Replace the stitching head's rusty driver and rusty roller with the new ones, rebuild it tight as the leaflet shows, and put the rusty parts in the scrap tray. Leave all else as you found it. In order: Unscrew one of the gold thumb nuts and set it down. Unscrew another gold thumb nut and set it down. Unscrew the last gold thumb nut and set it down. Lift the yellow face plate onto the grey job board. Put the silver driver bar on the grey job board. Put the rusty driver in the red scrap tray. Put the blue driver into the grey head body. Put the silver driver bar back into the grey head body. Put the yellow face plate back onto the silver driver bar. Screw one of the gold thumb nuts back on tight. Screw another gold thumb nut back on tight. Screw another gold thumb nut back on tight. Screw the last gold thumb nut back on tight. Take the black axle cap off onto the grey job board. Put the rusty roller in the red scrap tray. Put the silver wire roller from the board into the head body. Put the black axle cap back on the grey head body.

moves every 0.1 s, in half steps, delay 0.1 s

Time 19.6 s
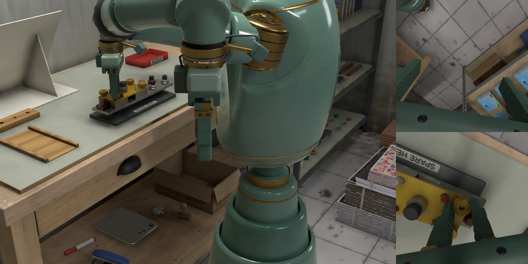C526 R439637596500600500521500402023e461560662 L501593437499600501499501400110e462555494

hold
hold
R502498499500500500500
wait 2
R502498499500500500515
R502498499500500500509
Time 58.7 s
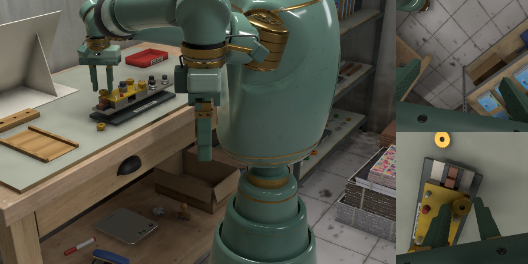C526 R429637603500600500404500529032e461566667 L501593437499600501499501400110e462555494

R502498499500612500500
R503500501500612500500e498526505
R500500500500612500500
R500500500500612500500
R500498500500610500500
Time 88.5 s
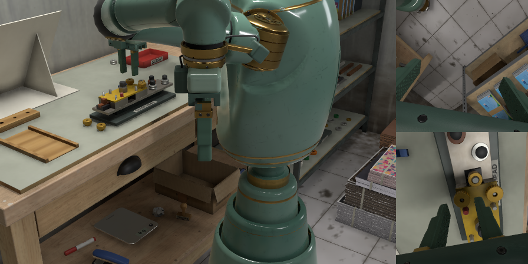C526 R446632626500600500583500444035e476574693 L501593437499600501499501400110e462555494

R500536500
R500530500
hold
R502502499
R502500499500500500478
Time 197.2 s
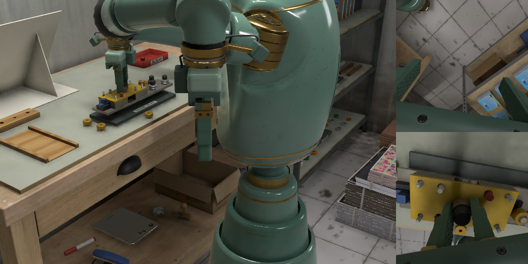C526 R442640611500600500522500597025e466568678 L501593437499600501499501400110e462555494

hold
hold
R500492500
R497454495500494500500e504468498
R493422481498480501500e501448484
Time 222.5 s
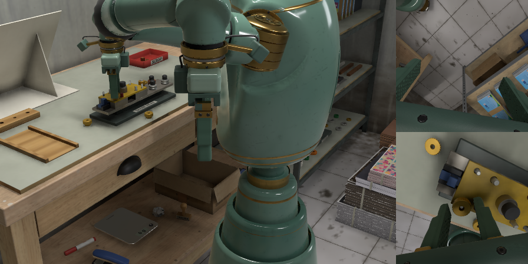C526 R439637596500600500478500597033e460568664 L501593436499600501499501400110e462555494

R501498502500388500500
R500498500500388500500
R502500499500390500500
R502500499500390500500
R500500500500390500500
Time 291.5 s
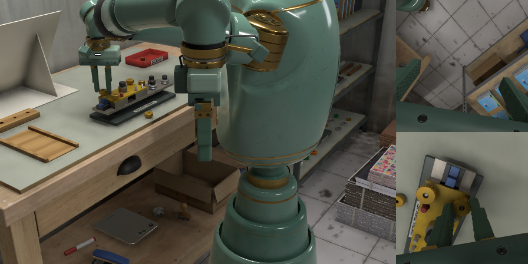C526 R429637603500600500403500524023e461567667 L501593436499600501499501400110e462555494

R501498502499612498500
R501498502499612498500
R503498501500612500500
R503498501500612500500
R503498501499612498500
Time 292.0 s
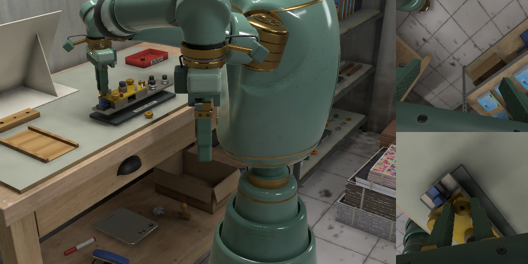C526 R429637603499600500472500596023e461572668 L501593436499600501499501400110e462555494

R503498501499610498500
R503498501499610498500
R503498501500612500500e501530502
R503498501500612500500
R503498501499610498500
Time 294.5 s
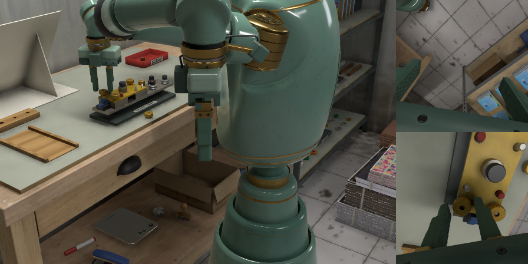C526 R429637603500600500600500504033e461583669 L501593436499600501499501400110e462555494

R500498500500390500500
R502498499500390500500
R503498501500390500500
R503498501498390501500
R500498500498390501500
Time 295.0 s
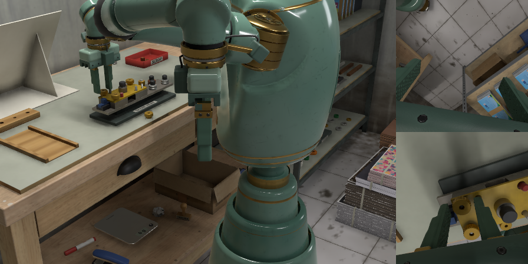C526 R429637603500600500548500588033e461576669 L501593436499600501499501400110e462555494

R500500500500390500500
R500498500501388502500
R502498499501388502500
R502500499500390500500
R500500500500390500500
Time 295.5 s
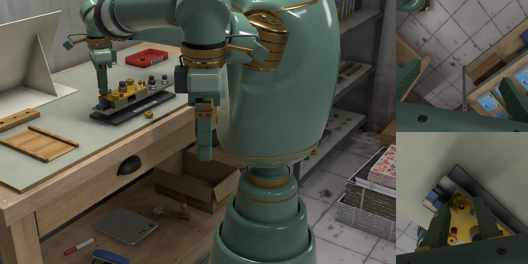C526 R429637603500600500448500585033e461570668 L501593436499600501499501400110e462555494

R500498500500390500500
R503498501500388500500
R503498501500390500500
R500498500500390500500
R500500500500390500500
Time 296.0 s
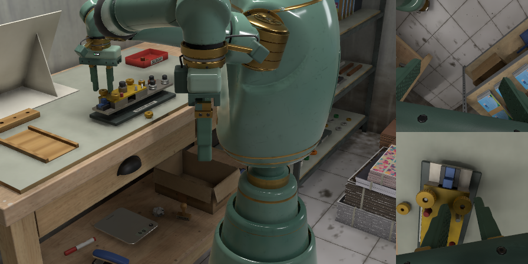C526 R429637604500600500400500499033e461566667 L501593437499600501499501400110e462555494

R500498500500388500500
R501498502500390500500
R502500499500390500500
R502500499500388500500
R502500499500390500500
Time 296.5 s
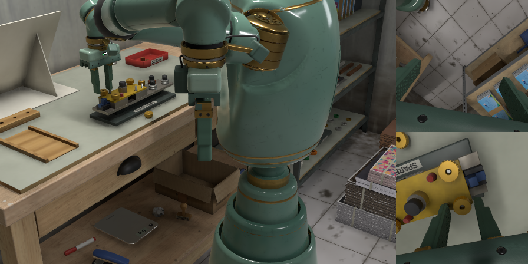C526 R429637603500600500451500413033e461562666 L501593437499600501499501400110e462555494

R501500502500390500500
R500500500500388500500
R500500500500396500480
R502500499500436500500
R500498500
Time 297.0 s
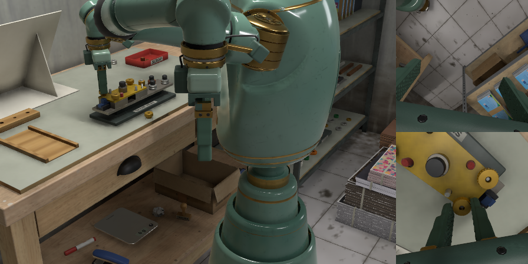C526 R429637604500600500537500407024e462560665 L501593437499600501499501400110e462555494

hold
R500498500500508500500
R500498500500546500500
R500498500500588500500
R500498500500606500500
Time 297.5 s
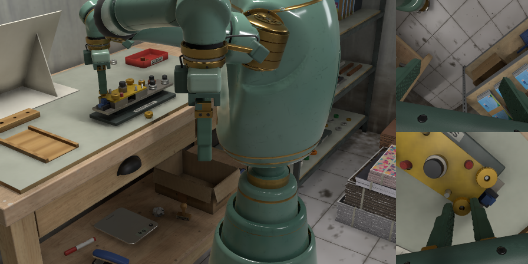C526 R429637604500600500505500400023e461561665 L501593437499600501499501400110e462555494

R500498500500610500500
R500498500500612500500
R500498500500612500500
R500498500500610500500
R501498502500610500500
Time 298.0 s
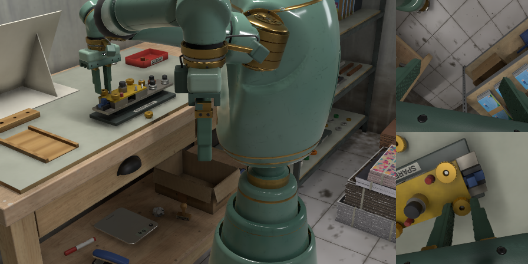C526 R429637603500600500417500444023e461563666 L501593436499600501499501400110e462555494

R501498502500610500500e499520507
R501498502500612500500
R501498502500612500500
R501498502500610500500
R501498502500612500500
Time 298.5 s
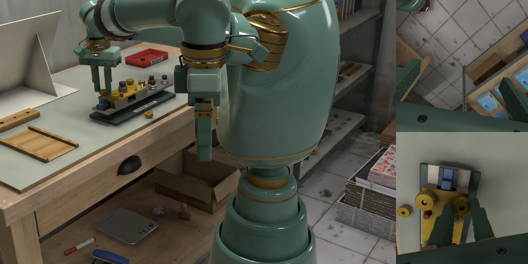C526 R429637603500600500410500544023e461568667 L501593436499600501499501400110e462555494

R501498502499610498500
R503498501499610498500
R501498502500612500500
R501498502500612500500
R501498502500610500500
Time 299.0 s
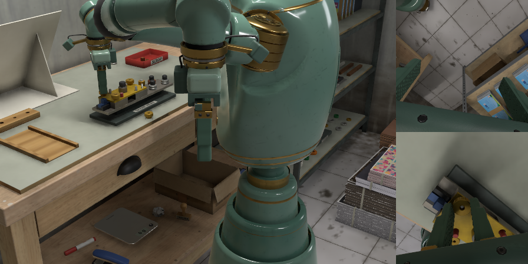C526 R429637603500600500492500600023e461573668 L501593436499600501499501400110e462555494

R501498502500610500500
R501498502500612500500
R503498501500612500500
R503498501500612500500
R503498501500610500500
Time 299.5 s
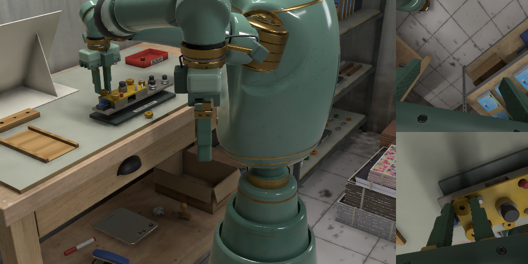C526 R429637603500600500582500557023e461578669 L501593436499600501499501400110e462555494

R503498501500610500500
R501498502498610501500
R501498502498610501500
R501498502500610500500
R501498502500604500500
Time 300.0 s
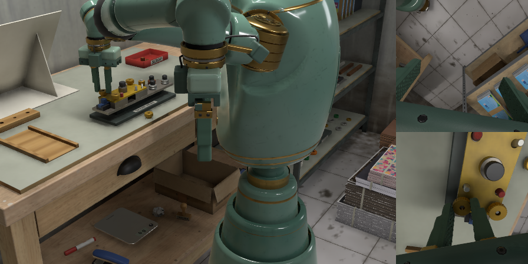C526 R429637603500600500591500458023e461585668 L501593436499600501499501400110e462555494

R501498502500566500500
hold
hold
hold
R501498502500500500514
R501498502500500500510
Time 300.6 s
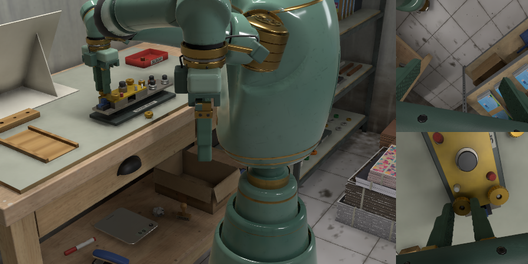C526 R429637603500600500575500434023e461587668 L501593436499600501499501400110e462555494

hold
hold
R502500499500474500500
R502498499500430500500
R502496499500400500500
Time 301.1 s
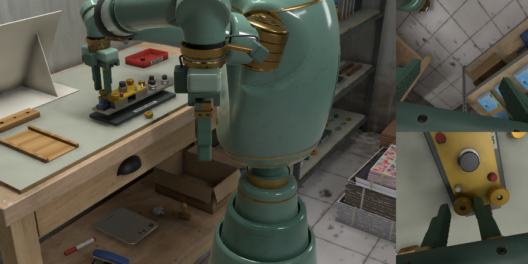C526 R429637604500600500583500445033e461585669 L501593436499600501499501400110e462555494

R500496500500390500500
R500498500500388500500
R500498500500390500500
R502498499500392500500
R502498499498390501500
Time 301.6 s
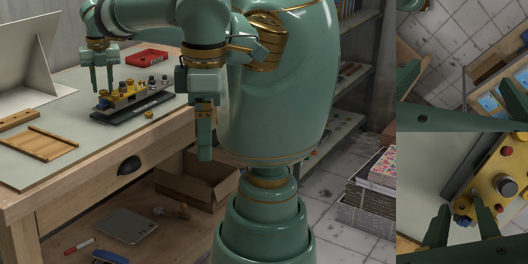C526 R429637603500600500591500542033e461578668 L501593437499600501499501400110e462555494

R500498500498388501500
R501498502501390502500
R501500502501390502500
R502502499500390500500
R500500500500390500500
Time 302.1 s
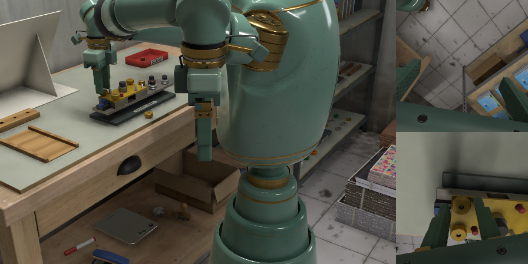C526 R429637604500600500509500600033e461572668 L501593436499600501499501400110e462555494

R500500500500390500500
R502500499500414500479
R502498499500460500500
R500498500498490501500
hold
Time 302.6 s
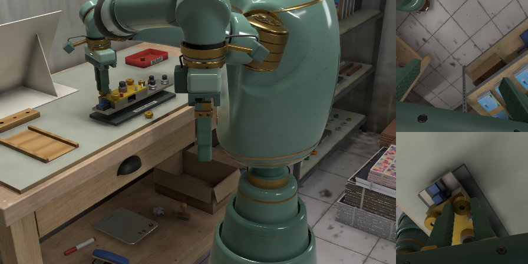C526 R429637603500600500443500582023e461570668 L501593436499600501499501400110e462555494

R501498502500526500500
R501498502500570500500
R501498502500600500500
R501498502500608500500e499526503
R501498502500610500500
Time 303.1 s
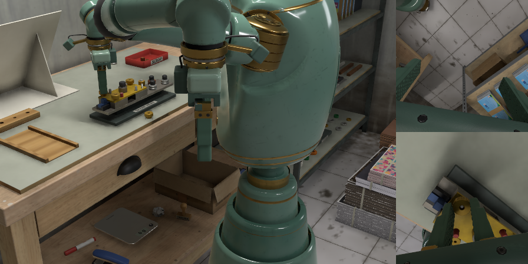C526 R429637603500600500493500600023e461573668 L501593436499600501499501400110e462555494

R501498502499612498500
R501498502499612498500
R504500500500612500500
R504500500500610500500
R502500499500610500500
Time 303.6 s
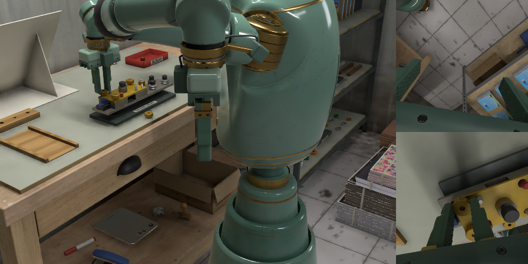C526 R429637604500600500583500556023e461579669 L501593437499600501499501400110e462555494

R502500499499610498500
R502500499499610498500
R502500499499610498500
R502500499500612500500
R500500500500586500500
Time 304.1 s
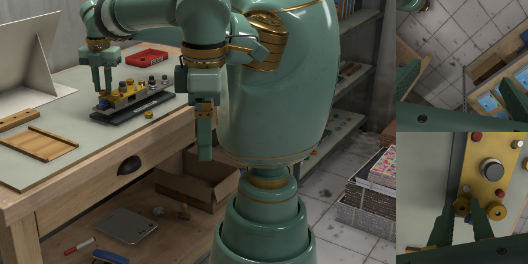C526 R429637604500600500591500459023e461586668 L501593437499600501499501400110e462555494

R500500500500544500500
hold
hold
R500500500500500500515
R500500500500500500511
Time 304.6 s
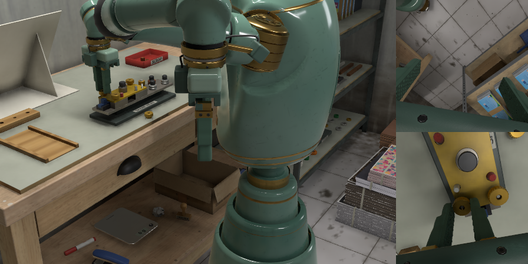C526 R429637603500600500575500434023e461587668 L501593436499600501499501400110e462555494

hold
hold
R504494500498496501500
R521476499500474500500
R541458498500448500500
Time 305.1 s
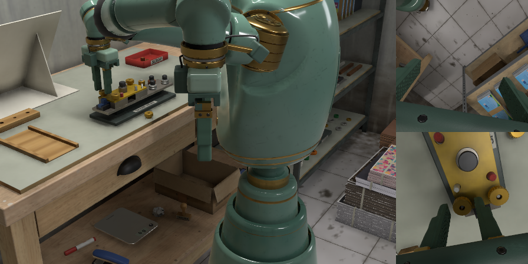C526 R430636603500600500578500437034e461586669 L501593436499600501499501400110e462555494

R558468497500422500500
R569488496500406500500
R573500494500400500500
R571506495502400499500
R564516494502398499500
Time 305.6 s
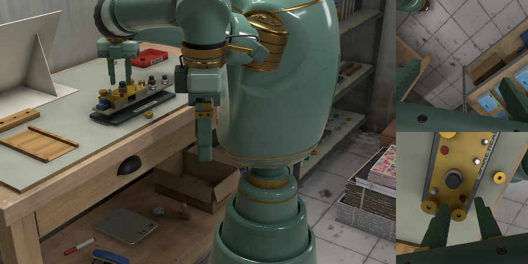C526 R446631602499600500599501511034e463580673 L501593437499600501499501400110e462555494

R556526496500398500500
R545538496499400498500
R539546497501400497500
R532554498502400499500
R525558497500406500500
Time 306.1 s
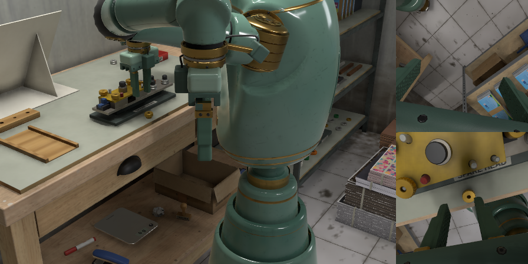C526 R459641601500600500548500588034e463580673 L501593437499600501499501400110e462555494

R515540499498436501500
R507518501500470500500
R503504501500492500500
hold
hold
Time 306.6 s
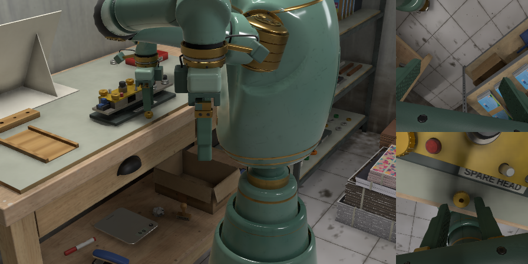C526 R462649601500600500510500600034e462581672 L501593436499600501499501400110e462555494

hold
R500520500
R497538499
R498530501
R501512502
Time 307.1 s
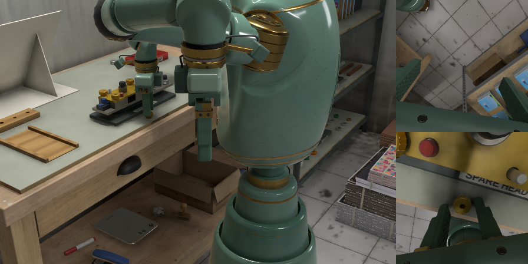C526 R462654601500600500510500599034e462585672 L501593436499600501499501400110e462555494

hold
R502500499
R502500499500500500478
hold
R500498500
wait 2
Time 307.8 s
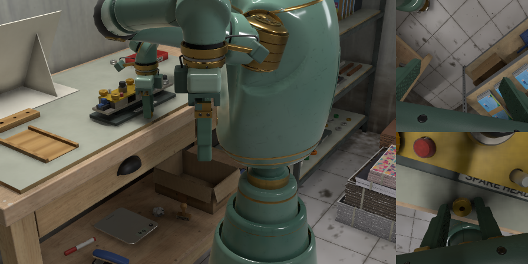C526 R462654601500600500510500599034e462585672 L501593437499600501499501400110e462555494

hold
hold
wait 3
R501470502500482500500
R501444502500462500500
R500444504500436500500
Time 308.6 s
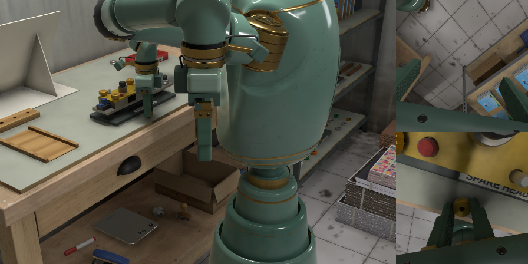C526 R462650601500600500501500600024e462580672 L501593437499600501499501400110e462555494

R500458504500412500500
R498468505500402500500
R498470505502400499500
R498472505502402499500
R498472505500402500500
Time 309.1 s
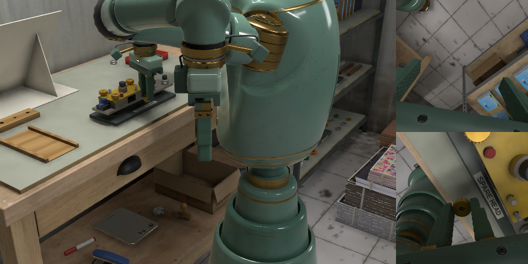C526 R461640602500600500426500568024e463568673 L501593437499600501499501400110e462555494

R499472507500402500500
R497474508500402500500
R495476509500400500500
R494480512500400500500
R493484514502402499500
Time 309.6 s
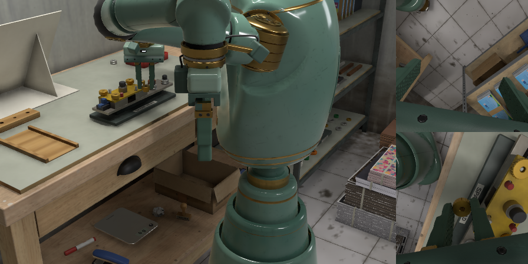C526 R460633604500600500402500482024e466558675 L501593436499600501499501400110e462555494

R493488517502402499500
R492490520500402500500
R491492522500400500500
R490496525502400499500
R489498523500400500500
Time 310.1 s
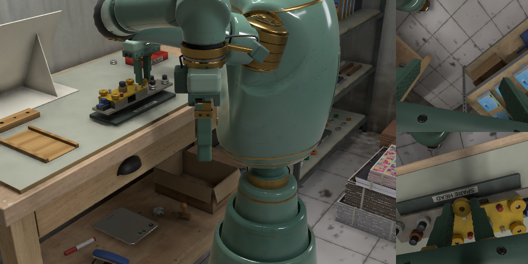C526 R458631609500600500456500410024e469553678 L501593437499600501499501400110e462555494

R489500523500400500500
R488498526503402501500e513484514
R488498526503400501500e513480509
R490498525500406500500
R494500516500436500500
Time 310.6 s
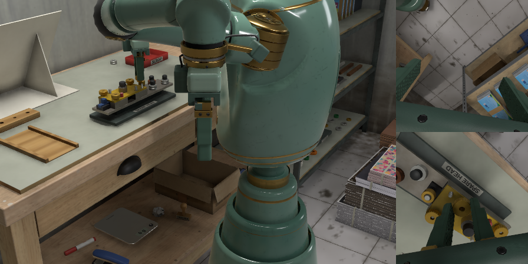C526 R455631616500600500545500411024e473550682 L501593436499600501499501400110e462555494

R497498508500470500500
R499498503502490499500
hold
hold
hold
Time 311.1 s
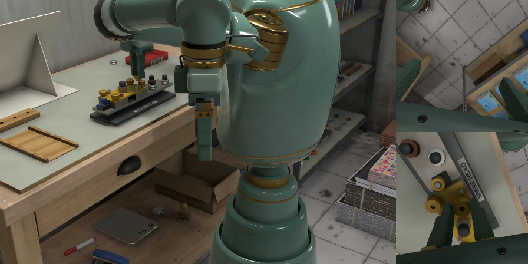C526 R454631618500600500563500423024e473550682 L501593436499600501499501400110e462555494

R510510506498500501500
R519520513
R514520511
R504514505
R502514499
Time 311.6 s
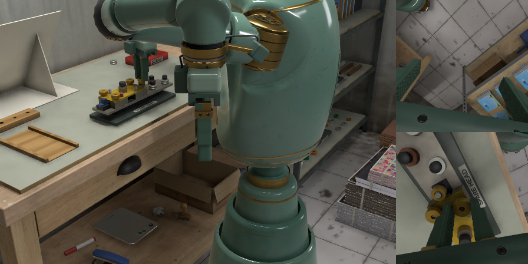C526 R456635620500600500563500423024e474552684 L501593437499600501499501400110e462555494

R502516499
R500512500
hold
hold
hold
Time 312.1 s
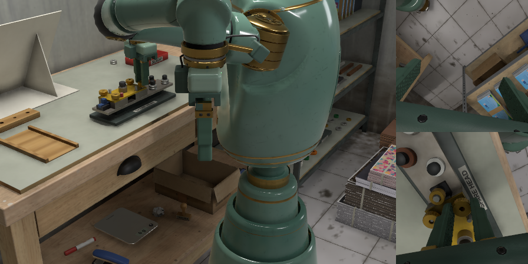C526 R456637619500600500563500423024e473553684 L502593436499600501499501400110e462555494

R503502501500542500500
R501502502500586500500
R501502502500604500500
R501502502500606500500
R501502502500604500500
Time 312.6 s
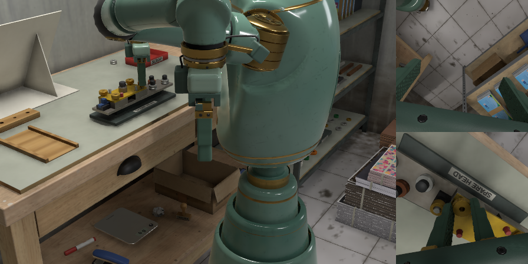C526 R456637619500600500500500400024e473556685 L502593436499600501499501400110e462555494

R501502502500606500500
R501502502498606501500
R501502502498606501500
R501502502498606501500
R501502502498606501500e501516506
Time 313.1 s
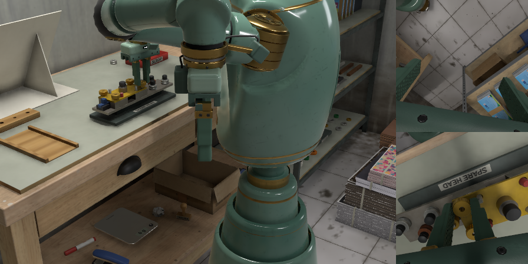C526 R456637619500600500417500444024e473561687 L501593436499600501499501400110e462555494

R501502502498606501500
R501502502498606501500
R501502502500604500500
R501502502500604500500
R501502502500604500500
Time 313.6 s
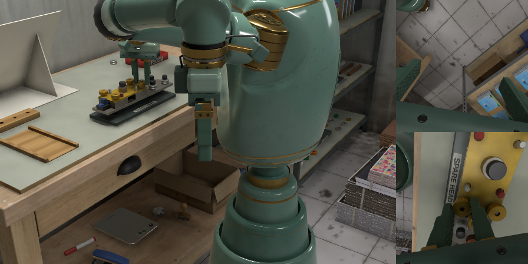C526 R456637619500600500407500538024e473566688 L501593436499600501499501400110e462555494

R501502502500606500500
R502502504500606500500
R502502504500606500500
R502502504500606500500
R501502502500606500500e501518506
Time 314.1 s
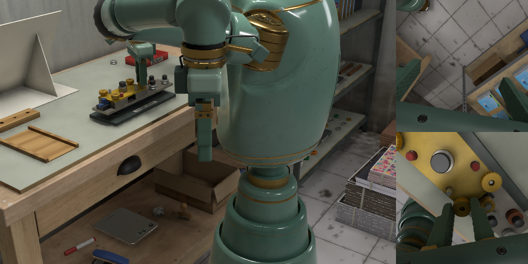C526 R456637619500600500479500598024e473572689 L501593436499600501499501400110e462555494

R503502501500606500500
R503502501500604500500
R503502501500606500500
R503502501500604500500
R501502502498606501500
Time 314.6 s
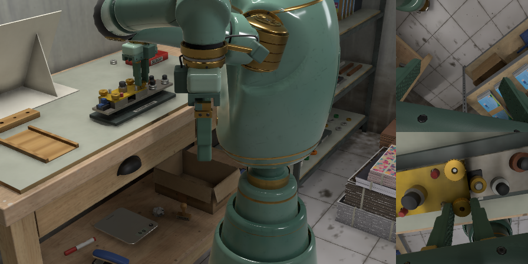C526 R456637619500600501569500572024e473577689 L501593436499600501499501400110e462555494

R501502502498606501500
R501502502498606501500
R501502502499606498500
R501502502499604498500
R501502502500596500500
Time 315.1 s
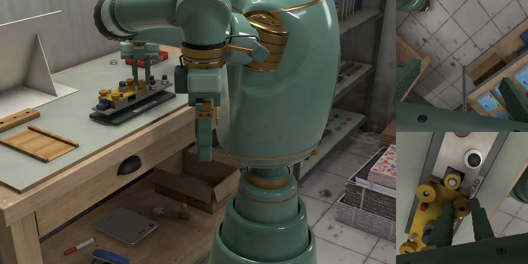C526 R456637619500600500599500484023e473585690 L501593436499600501499501400110e462555494

R501502502500564500500
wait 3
R501502502500500500514
R501502502500500500510
hold
hold
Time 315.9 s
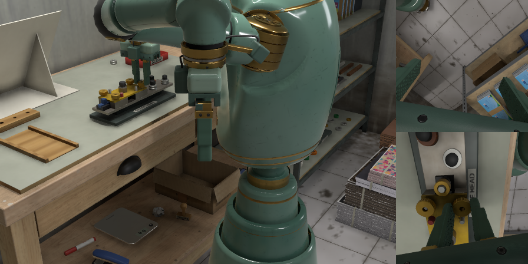C526 R456637619500600500590500457023e474587689 L501593436499600501499501400110e462555494

hold
hold
R502498499500476500500
R502496499500432500500e498472501
R500494500500400500500
